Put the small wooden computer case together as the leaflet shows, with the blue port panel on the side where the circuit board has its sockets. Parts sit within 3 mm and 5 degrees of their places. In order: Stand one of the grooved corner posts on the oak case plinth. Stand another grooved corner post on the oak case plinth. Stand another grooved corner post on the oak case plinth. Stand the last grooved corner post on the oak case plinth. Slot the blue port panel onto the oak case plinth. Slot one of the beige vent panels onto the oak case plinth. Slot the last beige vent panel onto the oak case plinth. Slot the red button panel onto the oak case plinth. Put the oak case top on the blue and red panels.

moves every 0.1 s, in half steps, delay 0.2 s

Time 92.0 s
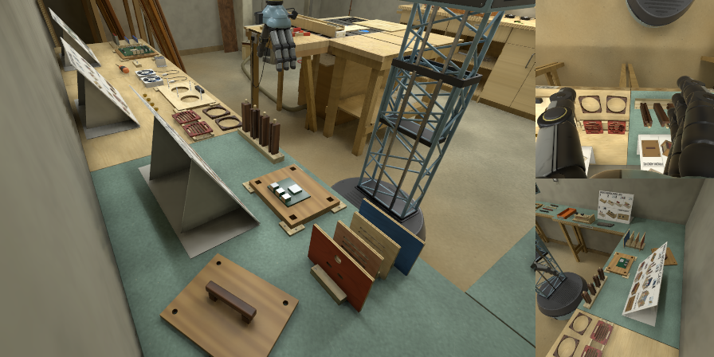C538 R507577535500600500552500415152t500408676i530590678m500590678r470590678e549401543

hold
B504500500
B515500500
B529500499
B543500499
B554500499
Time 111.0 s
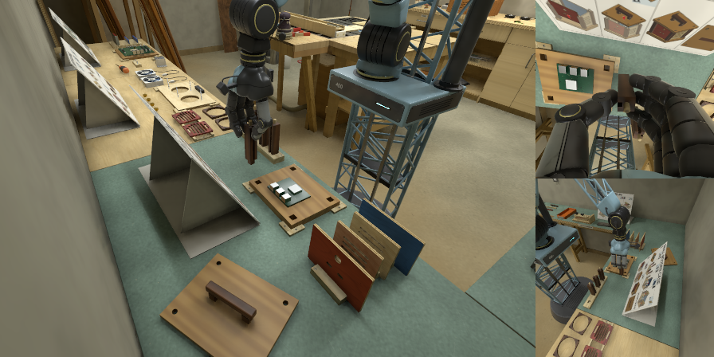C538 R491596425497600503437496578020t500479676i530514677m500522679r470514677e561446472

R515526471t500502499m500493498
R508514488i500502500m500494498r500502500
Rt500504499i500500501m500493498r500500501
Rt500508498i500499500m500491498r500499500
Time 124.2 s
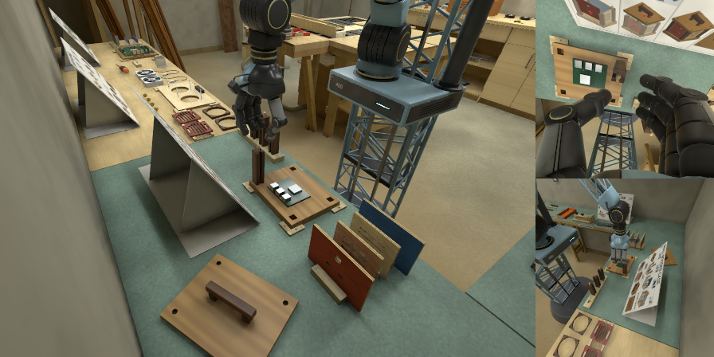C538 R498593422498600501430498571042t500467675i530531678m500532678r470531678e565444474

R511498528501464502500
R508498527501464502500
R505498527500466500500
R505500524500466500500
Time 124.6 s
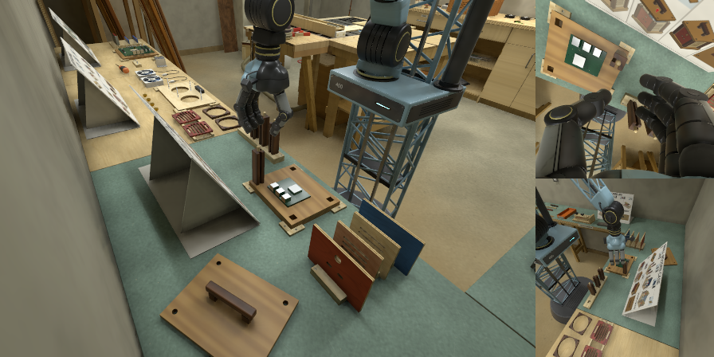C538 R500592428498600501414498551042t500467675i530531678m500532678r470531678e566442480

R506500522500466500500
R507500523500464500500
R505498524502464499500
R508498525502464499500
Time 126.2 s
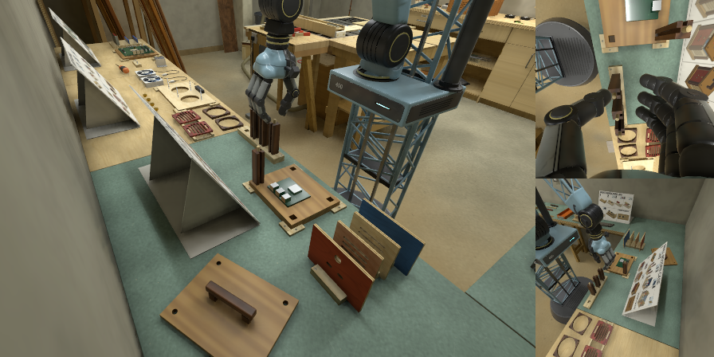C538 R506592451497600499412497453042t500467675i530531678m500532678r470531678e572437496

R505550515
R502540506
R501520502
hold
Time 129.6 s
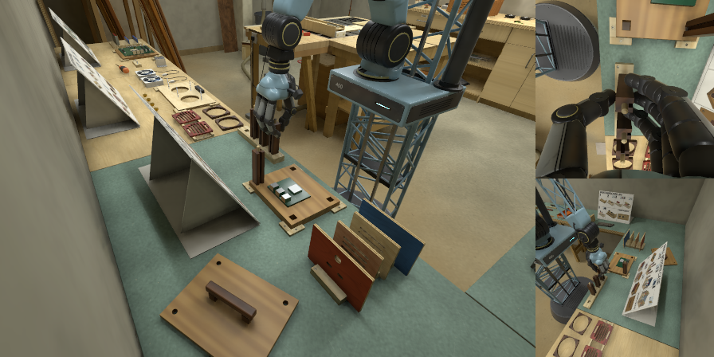C538 R508609457497600498416497445023t500475676i530508678m500521678r470508678e560441491

Rm500495499r500499500
hold
Ri500499500
Rt500504499m500493499
R500498500t500505498m500493498r500499499
R500494500i500499500
R498490501
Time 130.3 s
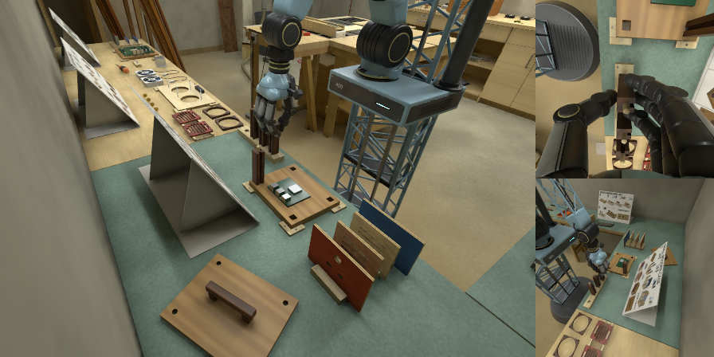C538 R508609457497600498416497445021t500477676i530507677m500521679r470508678e560441491

R498486501m500493498r500499500
R500482500t500506498
R500478500i500499499
R501472502
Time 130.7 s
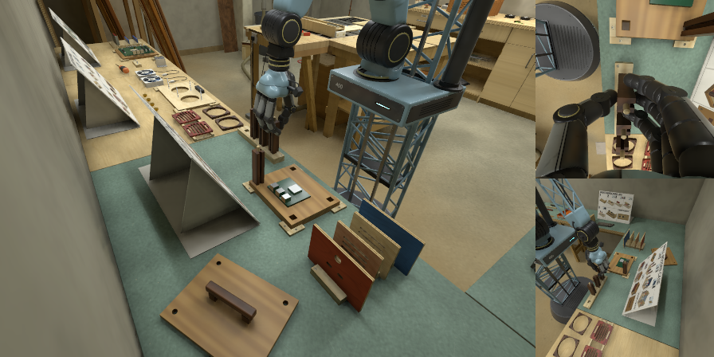C538 R508607457497600498416496445021t500477676i530506677m500521679r470507677e561440492

R500466503m500492498
R505454493500502500500m500492497
R512446477500504500500
R519450455502512499500
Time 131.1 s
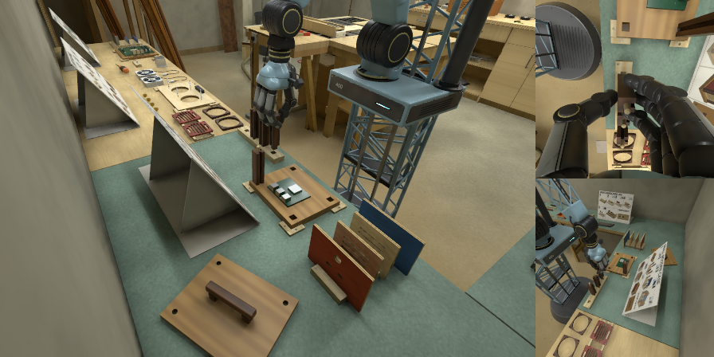C538 R508601457497600498416496445021t500478675i530505676m500522679r470506677e566439495

R524470439502522499500t500506498
R525490431502532499500t500507498i500499500m500491497r500499499
R525500434500536500500t500508497
R521500442500536500500m500490497
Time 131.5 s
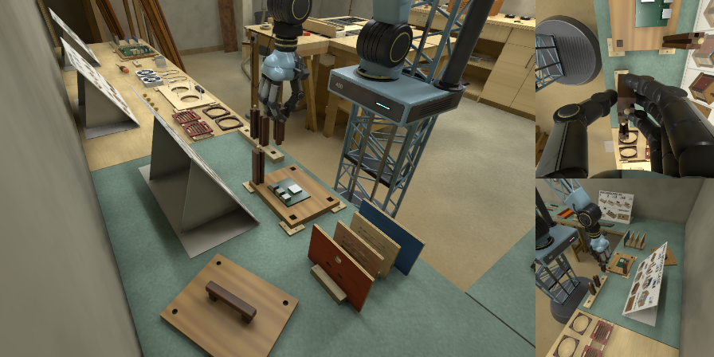C538 R512593447497600499411497455021t500478675i530505676m500522679r470506677e574436496

R521500448499534498500r500499500
R519500449499534498500
R519500452498536501500
R517500456500536500500
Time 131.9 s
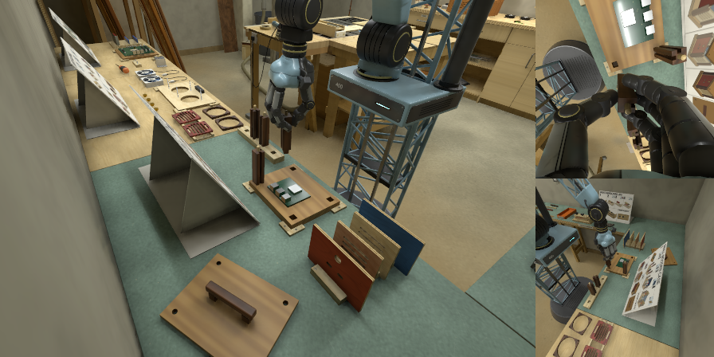C538 R517593435497600500402497479020t500478675i530504676m500522679r470505676e574437490

R516498457500536500500
R516498457498534501500
R517500456498534501500
R517500456499534498500
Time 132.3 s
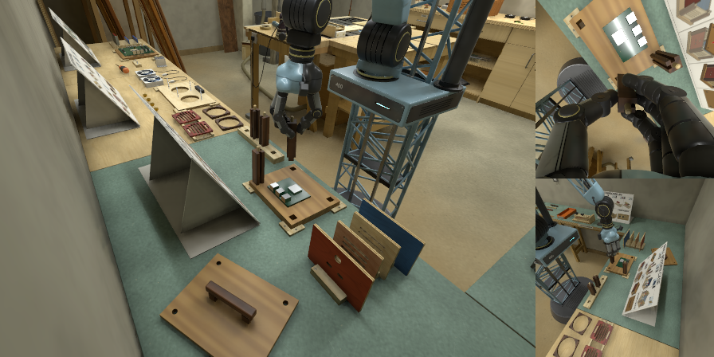C538 R520593426497600501400497505020t500478675i530504676m500522679r470504676e574439485

R512500455499536498500
R509500455500536500500
R508500454500534500500
R503502452500534500500
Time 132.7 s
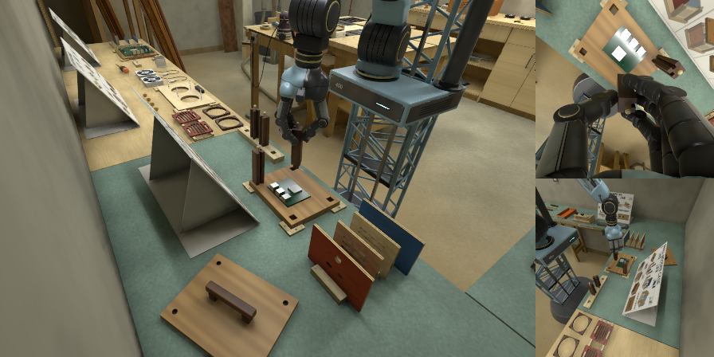C538 R523593417497600501405497530020t500478675i530504676m500522679r470504676e574440480

R499504450498536501500
R498504449498536501500
R495504446500536500500
R493504443500534500500
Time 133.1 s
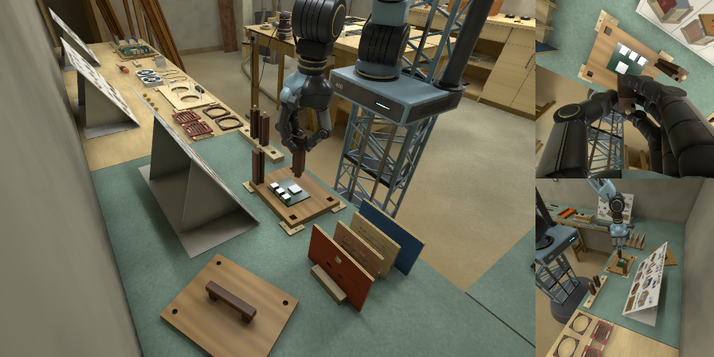C538 R523593407497600502415497553020t500478675i530504676m500522679r470504676e573442473

R491504441500534500500
R492504436500534500500
R490506427498534501500e486528451
R491518428498526501500
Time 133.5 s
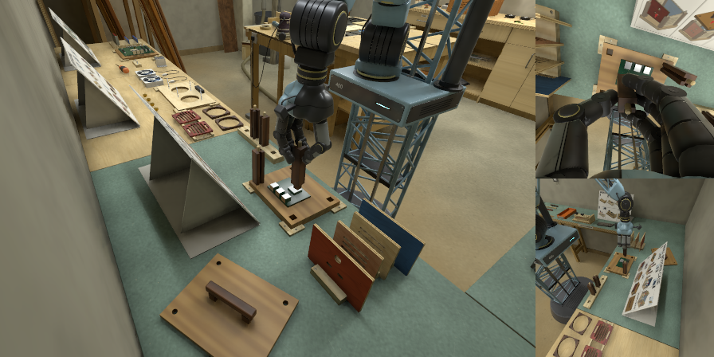C538 R522594395498600503431497573020t500478675i530504676m500522679r470504676e572446464

R491536441498514501500t500506499m500489496
R496544461
R498544483
R500530497
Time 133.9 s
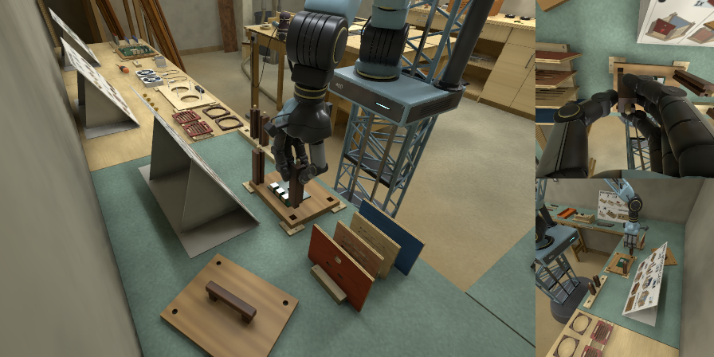C538 R520599381498600504444496583020t500478675i530504676m500522679r470504676e569452453

Rt500508497i500499500m500489496
hold
hold
hold
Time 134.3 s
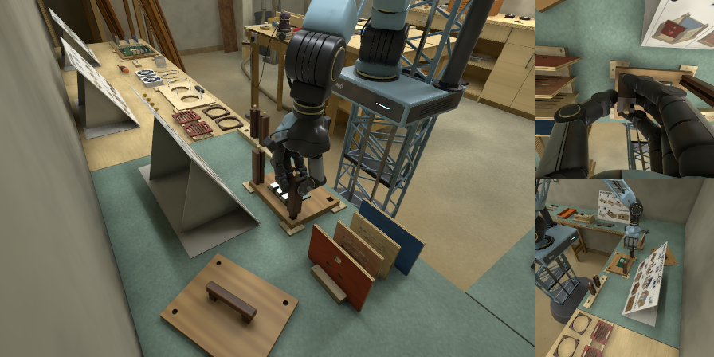C538 R520604380498600503443496582020t500478676i530504676m500521678r470504676e567456449

R500500500
R500502500
R500504500
R500506500
R500506500
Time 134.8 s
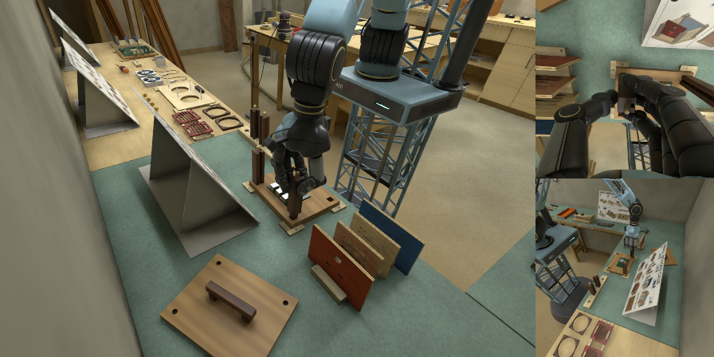C538 R520605380498600503443497582020t500478676i530503676m500522679r470504676e567456449

R500504500
R500504500
R500506500
hold
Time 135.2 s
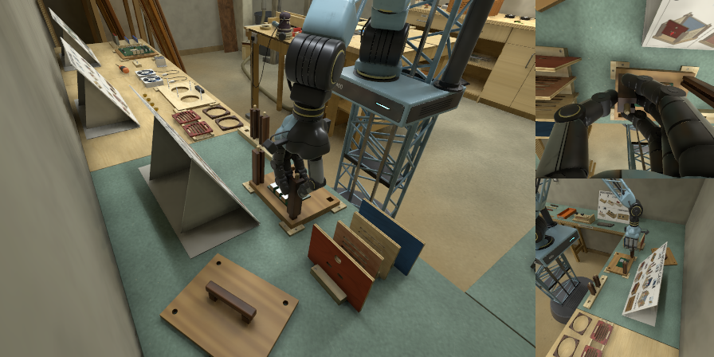C538 R520606380498600503443497582020t500478676i530503676m500522679r470504676e567456448

hold
hold
R500502500
R500506500
R500508500
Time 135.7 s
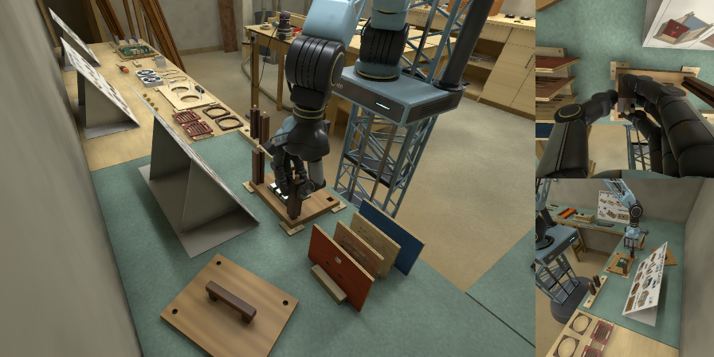C538 R520607380498600503443497582020t500478676i530503676m500522679r470504676e567457448

R500510500
R500510500
R500510500
R500508500
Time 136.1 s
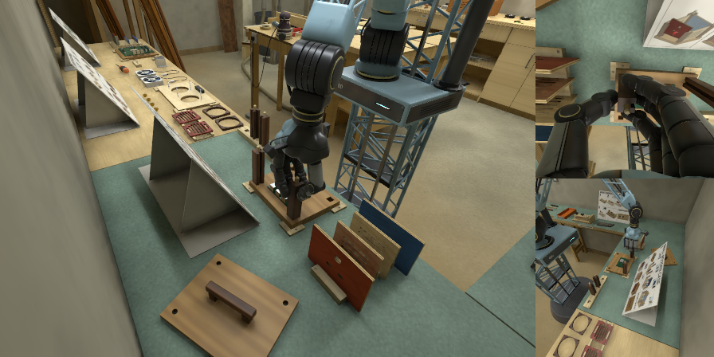C538 R520608380498600503443497582020t500478676i530503676m500522679r470504676e566457447

R500506500
R500506500
R498506501
hold
hold
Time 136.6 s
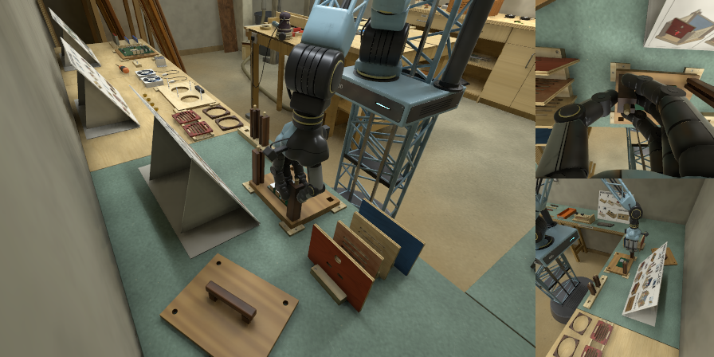C538 R520610380498600503443497582020t500479675i530503676m500522678r470504676e566458446

hold
R498504501502500499500t500503499m500494498
Rt500501500m500499500
R498502501t500499500i500501500m500501500r500501500
R500500500
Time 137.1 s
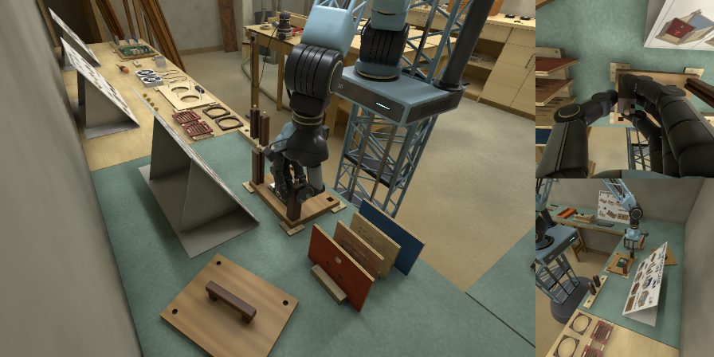C538 R520610380498600503443496582021t500478675i530503676m500522678r470504676e566458446

Rt500499500i500502500m500501500r500502500
Rt500499500i500502500r500502500
Rt500495499i500506500m500504499r500506500
Rt500491500i500514501m500508499r500514501
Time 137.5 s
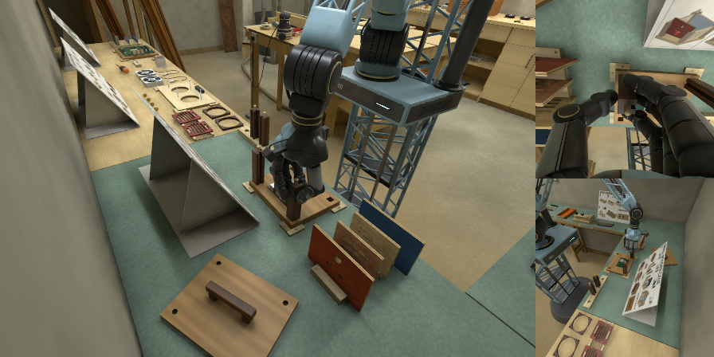C538 R520610380499600503443496582024t500477676i530505676m500524679r470506676e565458445

R500498500t500489500i500518501m500510500r500518502
R500494500i500519502m500506501r500517502
R501486502t500496500m500502500r500511501
R501474502t500500501m500499500r500506500
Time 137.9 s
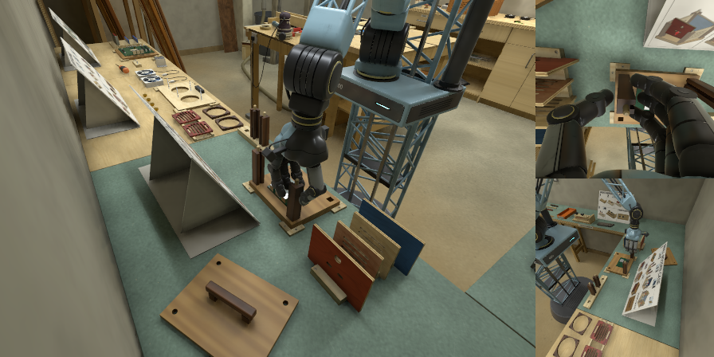C538 R520610380499600503443496582041t500468676i530520677m500532678r470521677e565458446

R501460502t500502500m500498500
R500448503t500503500i500501500m500497500
R500446503t500502500
R498450501
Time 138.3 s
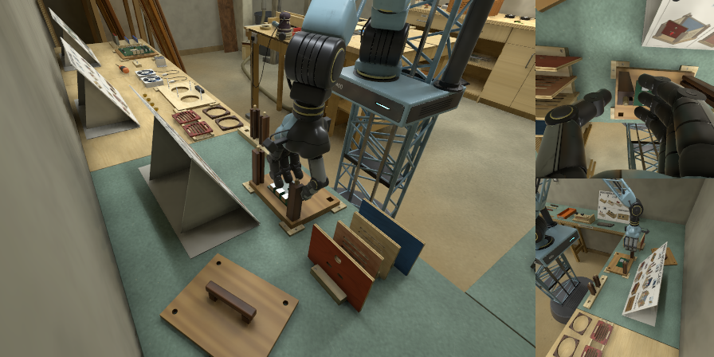C538 R520604380499600503443496582042t500467676i530529678m500532678r470529678e567456448

R499460498
R497470500
R498484501
hold
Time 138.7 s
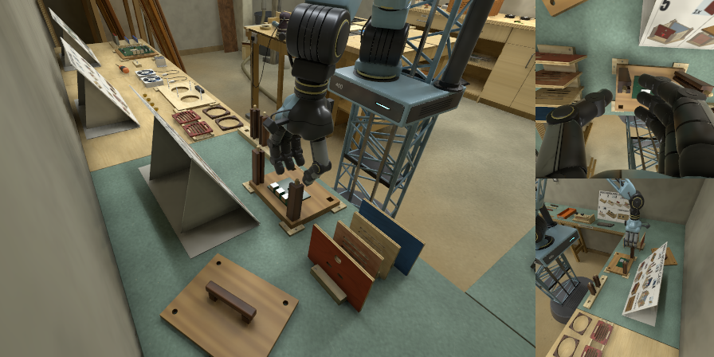C538 R520594380499600503443497582039t500468676i530529678m500530678r470529678e570452453

hold
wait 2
R496500517500496500500
R492500536500488500500
R488498556500478500500
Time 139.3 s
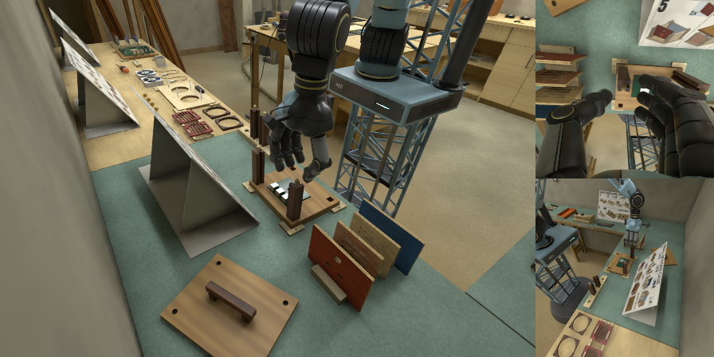C538 R520593380499600503443496582039t500468676i530529678m500530678r470529678e570452454

R487496567500472500500
R485496568500468500500
R485496566500466500500
R484496561500464500500
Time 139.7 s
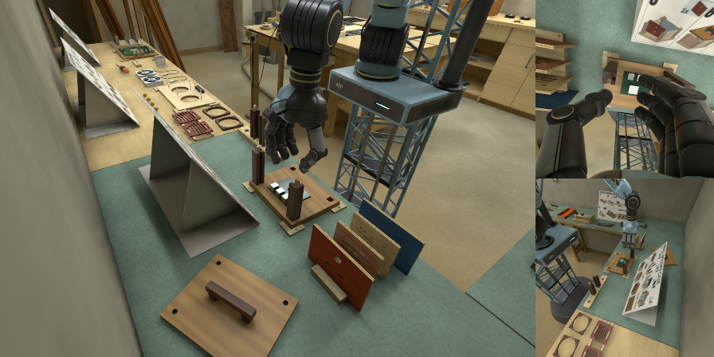C538 R517593390498600503433496574038t500468676i530529678m500530678r470529678e569448460

R485498558500464500500
R488498556500464500500
R491500553502464499500
R491500553502466499500
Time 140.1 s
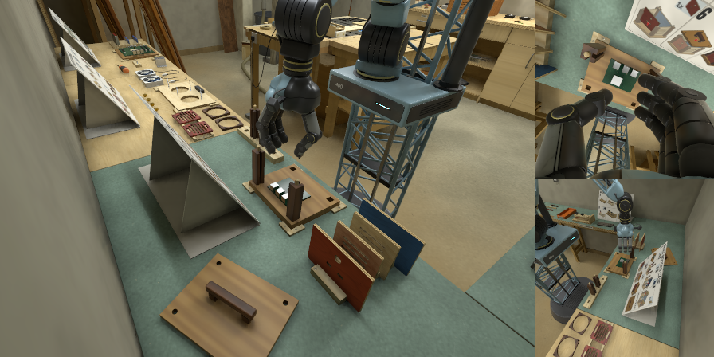C538 R514592403497600502416497554038t500468676i530529678m500530678r470529678e569445469

R488502553500466500500
R488502553500464500500
R489502552500464500500
R489500552500466500500
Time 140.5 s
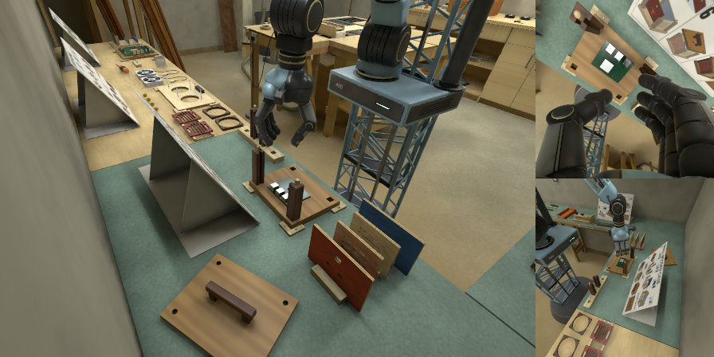C538 R512592414497600501405497532038t500468676i530529678m500530678r470529678e568442476

R488500550500466500500
R486500552502464499500
R486500551502464499500
R485498553500466500500
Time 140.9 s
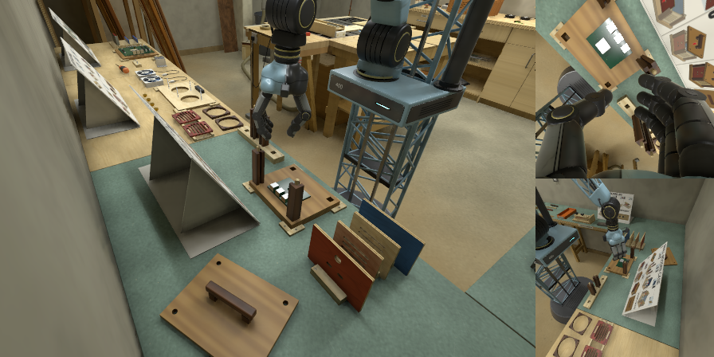C538 R510592424497600500400497507038t500468676i530529678m500530678r470529678e568440483

R485498556500466500500
R483496557500464500500
R485498558500464500500
R483498565500464500500
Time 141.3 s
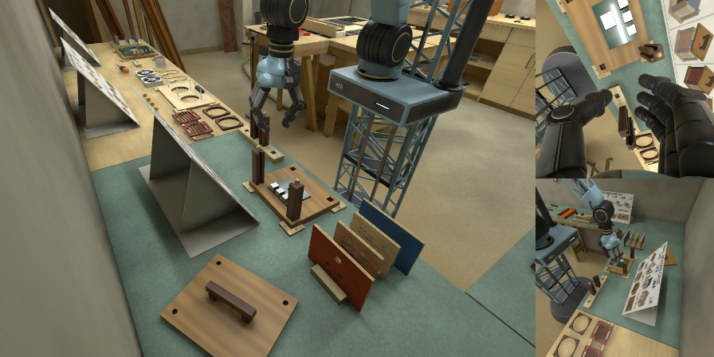C538 R507592435497600499402497481038t500468676i530529678m500530678r470529678e569439489

R484500573501466502500
R482500580501468502500
R483502587502472499500
R482506589502484499500
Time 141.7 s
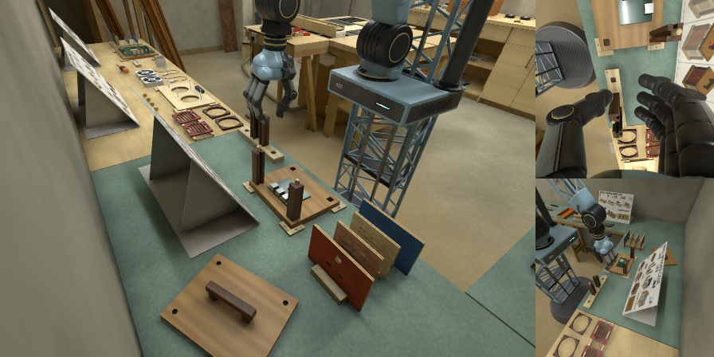C538 R504592449497600498410496457038t500468676i530529678m500530678r470529678e570438495

R483516584
R490538556
R497556527
R501558507
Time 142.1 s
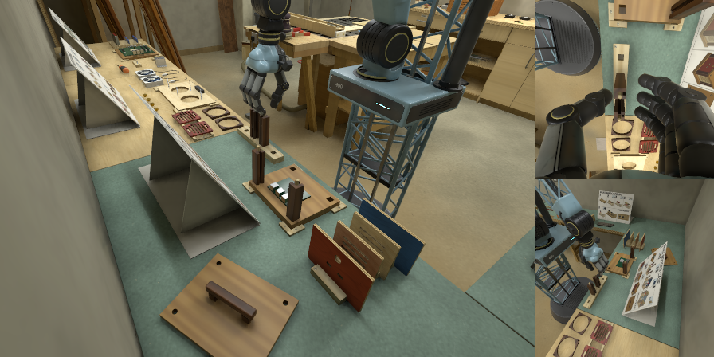C538 R500593466497600498416497445038t500468676i530529678m500530678r470529678e570437501

R501548502
R500534500
R499528498
R500522500
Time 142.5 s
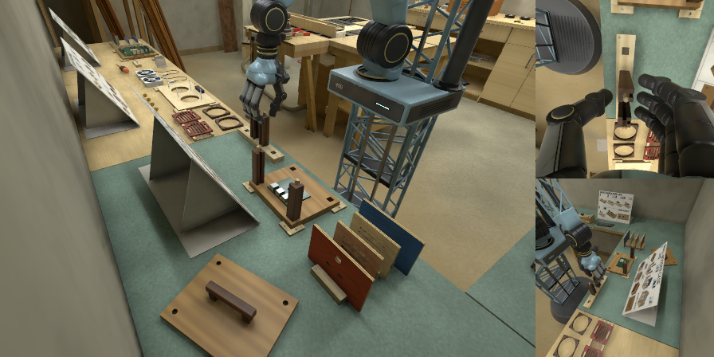C538 R500604470498600499416497446038t500468676i530529678m500530678r470529678e561440498

R500516500
R500508500
R502504499
hold
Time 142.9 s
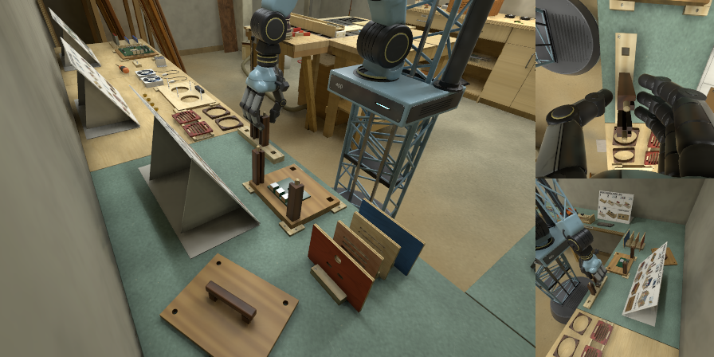C538 R500609470497600499416497446038t500468676i530529678m500530678r470529678e557442497

hold
Rt500502500i500498500m500498500r500499500
Rt500505500i500495500m500495500r500496500
Rt500505500i500495500m500495500
Rt500505500i500495500m500495500r500496500
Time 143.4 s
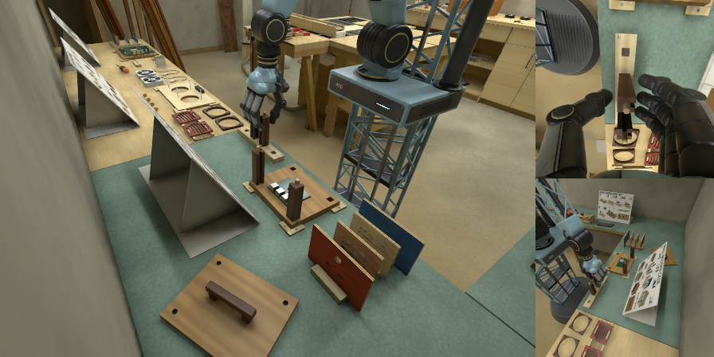C538 R500610470497600499416497446038t500469676i530529678m500530678r470529678e556442496

Rt500505500i500495500m500495500r500496500
Rt500505500i500495500m500495500r500496500
Rt500505500i500494500m500495500r500496500
Rt500500499i500494500m500499500r500496500
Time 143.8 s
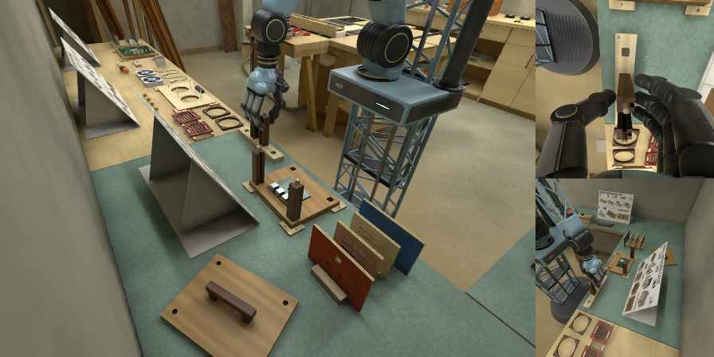C538 R500610470497600499416497446026t500474676i530523678m500524678r470524678e556442496

Rt500499500i500494500r500496501
R502500499i500494500r500496501
Ri500494500m500500499r500495500
Ri500494500r500494500
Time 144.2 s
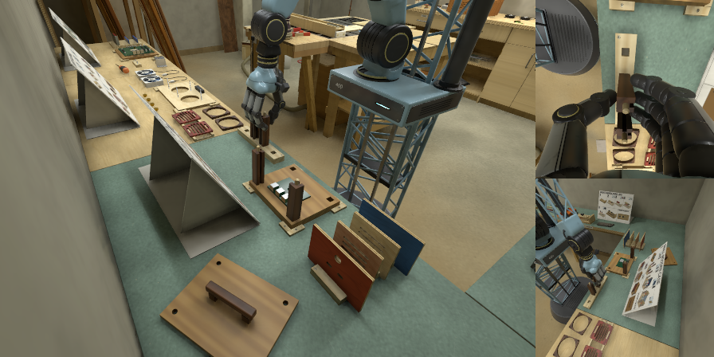C538 R500610470497600499416497446024t500475676i530516678m500523679r470520678e556442496

Ri500494500r500494500
Rr500494500
Rr500494499
Rt500503499i500498499m500499500r500498499
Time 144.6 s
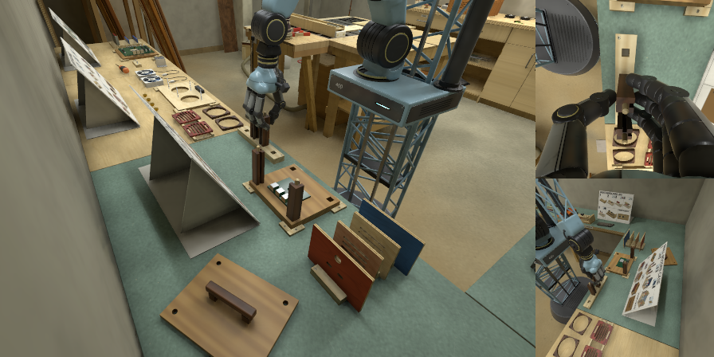C538 R500610469497600499416497446025t500475676i530509679m500523678r470513679e556442496

Rt500507498i500497499m500497500r500498499
Rt500510497i500495498m500495499r500497499
Rt500506498i500497499r500498499
Rt500505498i500498499m500494498
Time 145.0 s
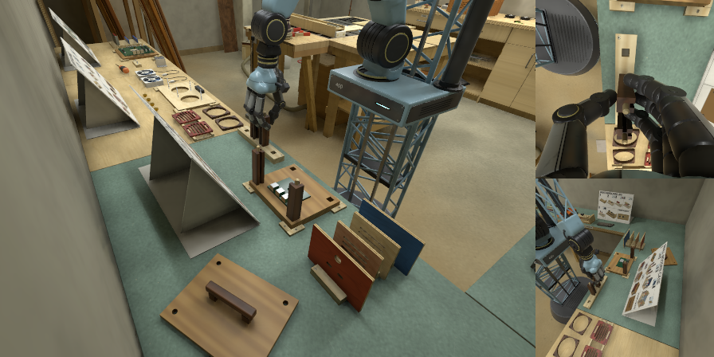C538 R500610469497600499416497446023t500477676i530506678m500523678r470509678e556442496

Rm500493498r500499500
Rr500499500
Rt500505499i500499500
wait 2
Rt500506498i500499500m500492498
Rr500499500
Rm500491498
Rt500507498i500499500
Rm500491497r500499499
hold
Ri500499499m500490497
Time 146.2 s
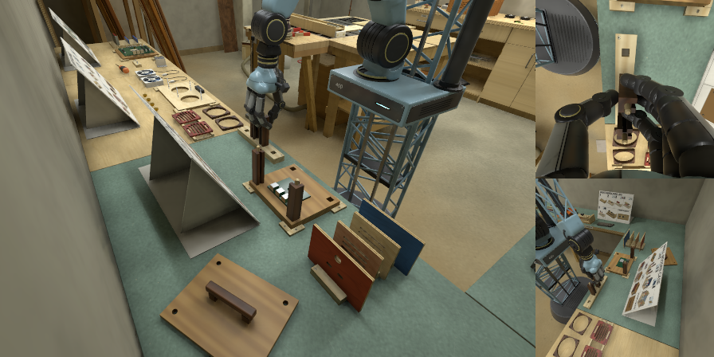C538 R500609469497600499416497446021t500479675i530501677m500523679r470505677e556442496

Rr500499500
Rt500508497
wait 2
R500496500
R500492500
R500486500
R500482500
R500478500
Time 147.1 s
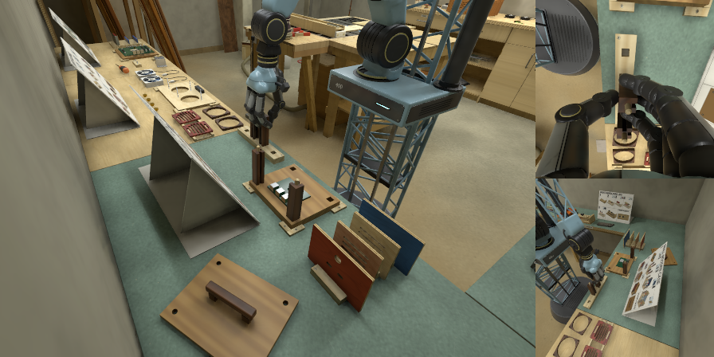C538 R500609469497600499416497446020t500480675i530500676m500523679r470503676e557441496

R500474500
R500468500
R503464497
R514460480
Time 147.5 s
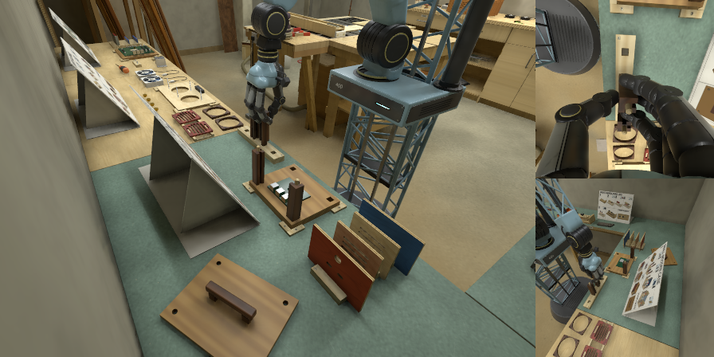C538 R500605469497600499416497446020t500480675i530500676m500524679r470503676e561440498

R530464458
R541478438500498500500
R546492428t500507498m500489496
R548500424
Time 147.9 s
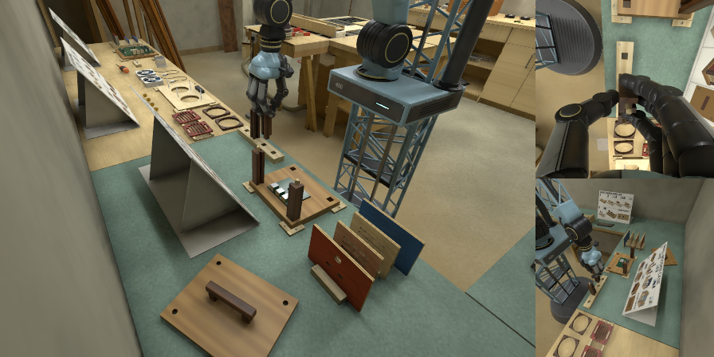C538 R503597465497600499416497446020t500480675i530500676m500524679r470503676e569437500

R551500424
R552500426499498498500
R550500430497496500500
R550502430
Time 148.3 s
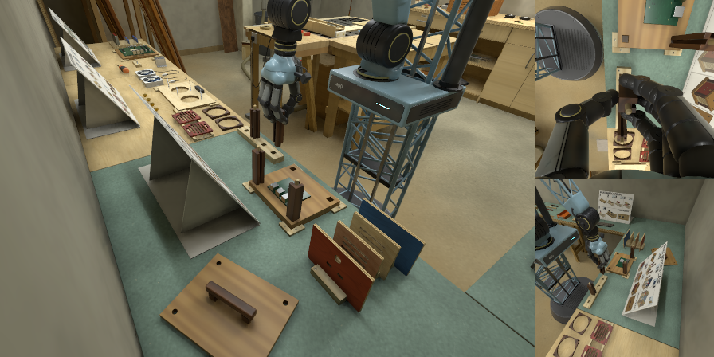C538 R513596450497600499417497445020t500480676i530500676m500523678r470503676e572437496

R552502429
R550500427500498500500
R549500428
R551500427499498498500
